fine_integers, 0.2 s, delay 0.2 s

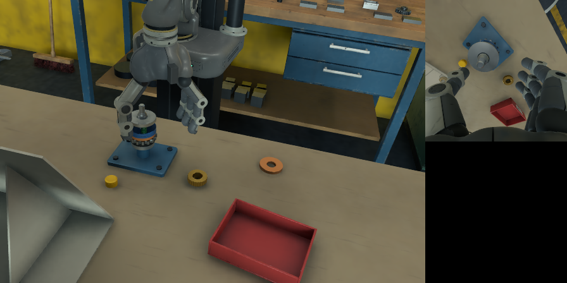R 535 186 112, 1 0 -100, -74 67 0, 107, tips 0 -71 176, 30 60 178, 0 59 178, -30 59 178. Camera 1144 482 565, -77 -23 -59, -34 94 8
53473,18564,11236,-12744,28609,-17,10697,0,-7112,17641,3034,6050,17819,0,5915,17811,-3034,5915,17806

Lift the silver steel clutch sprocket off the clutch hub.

52876,14289,12102,-12717,28752,-65,8341,0,-5562,17624,3034,4931,17817,0,4940,17810,-3034,4939,17805
